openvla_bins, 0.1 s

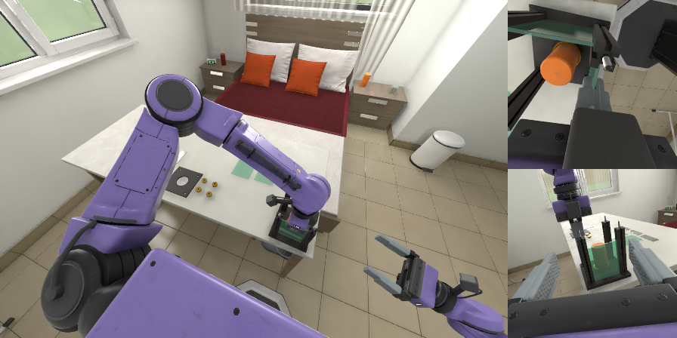R 330 230 463, -77 -51 37, 63 -60 49, 94. L 133 186 565, 0 63 77, -42 70 -58, 3. Base. Camera 693, 0 -63 -77

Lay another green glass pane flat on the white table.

128 128 128 128 128 128 255 128 127 126 128 128 128 10 128 128 128
